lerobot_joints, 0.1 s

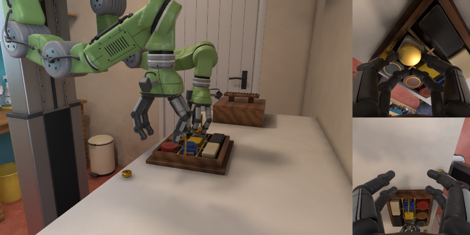R joints 7 -1 62 53 118 150 -72, 535 -252 149, 0 0 -100, -100 -6 0, 61, tips 19 -38 146, 18 38 147, -18 37 147, -18 -38 146. L joints -15 0 61 36 141 126 -73, 520 55 68, -8 -8 -99, 71 -70 0, 42, tips 18 25 147, 18 -32 147, -18 -10 147, -18 10 147. Torso joints 845. Base. Camera 763 -740 333, -36 90 -26, 93 37 0
{"right_j1.pos": 6.7, "right_j2.pos": -1.2, "right_j3.pos": 61.7, "right_j4.pos": 53.5, "right_j5.pos": 117.8, "right_j6.pos": 150.2, "right_j7.pos": -72.3, "right_grip.pos": 48, "right_thumb_x.pos": 18.5, "right_thumb_y.pos": -38.2, "right_thumb_z.pos": 146.4, "right_index_x.pos": 18.4, "right_index_y.pos": 38.4, "right_index_z.pos": 146.6, "right_middle_x.pos": -18.4, "right_middle_y.pos": 37.4, "right_middle_z.pos": 146.7, "right_ring_x.pos": -18.4, "right_ring_y.pos": -37.9, "right_ring_z.pos": 146.3, "left_j1.pos": -15.0, "left_j2.pos": 0.4, "left_j3.pos": 61.1, "left_j4.pos": 36.2, "left_j5.pos": 141.2, "left_j6.pos": 125.6, "left_j7.pos": -73.0, "left_grip.pos": 33, "left_thumb_x.pos": 18.4, "left_thumb_y.pos": 25.4, "left_thumb_z.pos": 146.9, "left_index_x.pos": 18.4, "left_index_y.pos": -32.1, "left_index_z.pos": 146.7, "left_middle_x.pos": -18.4, "left_middle_y.pos": -10.3, "left_middle_z.pos": 146.9, "left_ring_x.pos": -18.4, "left_ring_y.pos": 9.7, "left_ring_z.pos": 147.0, "t1.pos": 845.0, "forward.pos": 0.0, "left.pos": 0.0, "turn_left.pos": 0.0}

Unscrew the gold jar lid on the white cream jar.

{"right_j1.pos": 6.7, "right_j2.pos": -1.3, "right_j3.pos": 61.7, "right_j4.pos": 53.5, "right_j5.pos": 117.8, "right_j6.pos": 150.2, "right_j7.pos": -72.3, "right_grip.pos": 48, "right_thumb_x.pos": 18.3, "right_thumb_y.pos": -38.7, "right_thumb_z.pos": 146.4, "right_index_x.pos": 18.4, "right_index_y.pos": 38.2, "right_index_z.pos": 146.5, "right_middle_x.pos": -18.4, "right_middle_y.pos": 37.5, "right_middle_z.pos": 146.2, "right_ring_x.pos": -18.4, "right_ring_y.pos": -37.3, "right_ring_z.pos": 146.1, "left_j1.pos": -15.0, "left_j2.pos": 0.3, "left_j3.pos": 61.2, "left_j4.pos": 36.2, "left_j5.pos": 141.2, "left_j6.pos": 125.6, "left_j7.pos": -73.0, "left_grip.pos": 32, "left_thumb_x.pos": 18.4, "left_thumb_y.pos": 25.0, "left_thumb_z.pos": 146.9, "left_index_x.pos": 18.4, "left_index_y.pos": -31.6, "left_index_z.pos": 147.1, "left_middle_x.pos": -18.4, "left_middle_y.pos": -5.8, "left_middle_z.pos": 146.9, "left_ring_x.pos": -18.4, "left_ring_y.pos": 5.5, "left_ring_z.pos": 146.9, "t1.pos": 845.0, "forward.pos": -0.1, "left.pos": 0.0, "turn_left.pos": 0.0}
